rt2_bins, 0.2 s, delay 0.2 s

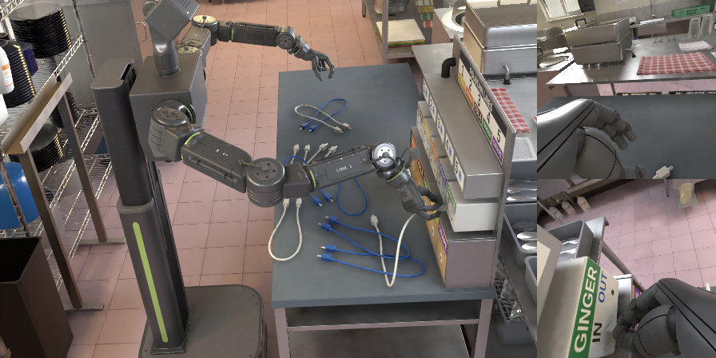R 751 -334 206, 84 27 -48, -8 -79 -60, 0, tips 9 35 103, 18 35 100, 4 57 107, -8 36 47, -18 35 43. L 512 486 202, 25 -44 -86, -87 -49 0, 27, tips 13 -19 105, 20 -59 105, 5 -59 105, -8 -34 56, -18 -33 50. Base. Camera 428 -1631 1178, -6 83 -55, 100 2 -9

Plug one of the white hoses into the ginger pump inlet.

0 128 128 128 128 128 128 218 128 122 128 129 135 129 128 132 127 128 128 128 128 128 129 128 128 128 128 128 128 169 128 128 128 128 128 128 128 128 128 128 128 128 128 128 128 128 128 128
